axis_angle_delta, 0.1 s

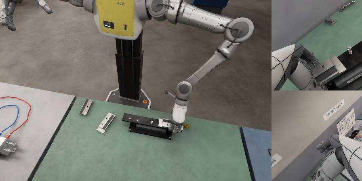R 560 -101 1511, 58 62 -53, 65 -74 -17, 104, tips 9 -10 133, 25 112 135, 7 113 135, -11 113 131. L 494 442 946, 0 -1 -100, -100 -7 0, 44, tips 13 -18 134, 25 -77 135, 6 -78 135, -11 -78 131. Camera 911 333 1727, -60 -16 -79, -27 96 2

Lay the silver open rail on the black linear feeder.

right position: 0.0 0.0 0.0; rotation: 0.76 -0.65 -0.07 0.1
left position: 0.0 0.1 -0.5; rotation: -0.40 -0.04 -0.91 0.1; gripper: 2.9; thumb: 0.2 -3.7 -1.0; index: -0.1 2.1 -0.6; middle: 0.0 0.9 -0.2; ring: 0.0 0.5 -0.1
